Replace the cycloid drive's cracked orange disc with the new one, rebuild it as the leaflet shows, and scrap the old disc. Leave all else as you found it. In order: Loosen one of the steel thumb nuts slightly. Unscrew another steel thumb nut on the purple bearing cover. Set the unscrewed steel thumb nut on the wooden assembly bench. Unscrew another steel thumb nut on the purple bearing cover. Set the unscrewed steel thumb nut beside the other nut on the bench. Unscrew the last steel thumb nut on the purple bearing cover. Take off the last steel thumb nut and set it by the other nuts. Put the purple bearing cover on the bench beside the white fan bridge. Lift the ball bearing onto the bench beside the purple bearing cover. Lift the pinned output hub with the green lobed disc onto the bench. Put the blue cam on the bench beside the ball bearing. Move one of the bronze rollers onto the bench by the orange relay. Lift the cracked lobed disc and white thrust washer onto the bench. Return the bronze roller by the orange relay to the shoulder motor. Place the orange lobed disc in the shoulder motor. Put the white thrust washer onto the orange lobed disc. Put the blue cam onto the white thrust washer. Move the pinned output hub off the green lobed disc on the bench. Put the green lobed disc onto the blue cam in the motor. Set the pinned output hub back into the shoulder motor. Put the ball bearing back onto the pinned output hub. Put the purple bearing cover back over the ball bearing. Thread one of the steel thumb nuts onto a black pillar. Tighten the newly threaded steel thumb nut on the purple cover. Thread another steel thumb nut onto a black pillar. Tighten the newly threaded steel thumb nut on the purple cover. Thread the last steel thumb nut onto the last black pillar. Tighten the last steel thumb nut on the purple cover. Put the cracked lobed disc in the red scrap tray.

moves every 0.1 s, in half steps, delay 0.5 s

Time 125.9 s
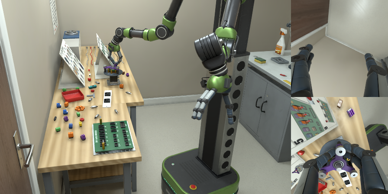C526 R444676770507600499599493484017t500483645i512518647m488516647e532607727 L557618459485588455588533535126t500575645i512426647m488426647e583588554

R502500499498444501500
R503500501498444501500
R504500499500446500500t500502500m500498499
R503500501500446500500t500503499m500498499
R503500501499446498500t500504499i500493498
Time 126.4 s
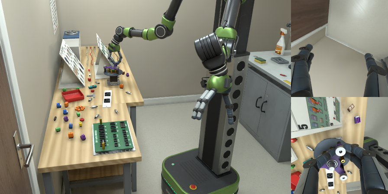C526 R444676770507600502597493522017t500483645i512518647m488515647e531606729 L557618459485588455588533535126t500575645i512426647m488426647e583588554

R503500501499446498500
R501500502500446500500i500490497
R503500501500446500500i500492497
R501500502500444500500t500505498i500492497m500498499
R501500502499444498500t500506498i500491497m500497499
